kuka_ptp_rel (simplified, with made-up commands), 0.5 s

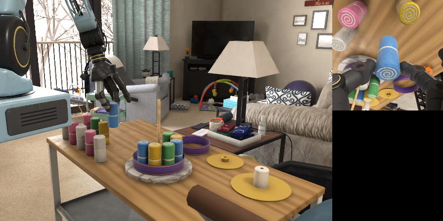R joints -44 33 -17 119 -13 32 21, 573 207 193, 9 -26 -96, 94 34 0, 38, tips 0 -32 176, 30 95 176, 0 30 178, -30 95 176. Torso joints 553. Camera -226 -736 473, 75 61 -24, 64 -77 1

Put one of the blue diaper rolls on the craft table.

PTP_REL {A1 0.33, A2 7.00, A3 0.43, A4 -0.45, A5 0.33, A6 -6.35, A7 1.48}
GRIP(23.2)
